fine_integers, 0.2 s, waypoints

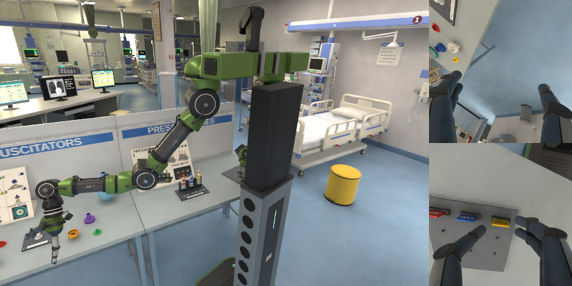R 333 -393 827, 1 0 -100, -24 97 0, 48, tips 0 -33 145, 12 32 146, -12 32 147. L 320 820 987, 18 44 -88, -89 -30 -34, 126, tips 0 75 145, 12 -73 147, -12 -73 147. Base. Camera -603 794 1717, 67 -63 -39, -68 -73 2
33349,-39315,82731,-3763,31141,-41,4785,0,-3303,14538,1152,3190,14648,-1152,3194,14672,31980,81993,98667,-21967,14812,1335,12610,0,7518,14543,1151,-7300,14660,-1151,-7300,14660,0,0,0

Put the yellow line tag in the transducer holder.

33289,-39444,81975,-3637,31245,8,4630,0,-3113,14539,1151,3002,14649,-1151,3006,14672,31985,81997,98658,-21964,14812,1338,12610,0,7520,14542,1152,-7310,14652,-1151,-7310,14652,-4,-4,1
